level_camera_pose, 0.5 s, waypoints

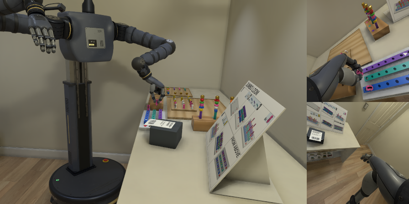R -396 59 881, 0 100 0, 59 0 -81, 96, tips 15 -30 113, 21 123 113, 4 124 114, -13 124 110, -29 118 91. L 31 321 1224, 0 100 1, -99 0 -14, 2, tips 15 -39 124, 24 -56 126, 6 -56 125, -10 -42 56, -22 -42 51. Base. Camera 410, 1 26 97, 100 -4 0
R401515470500600500559500419096t500500500i500500500m500500500r500500500l500500500 L508580556500600501401500486002t500500500i500500500m500500500r500500500l500500500 B500500500

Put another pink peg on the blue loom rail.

Rm500499500l500501499 L496583535500600501402499521000t501493497i499504499m500502499
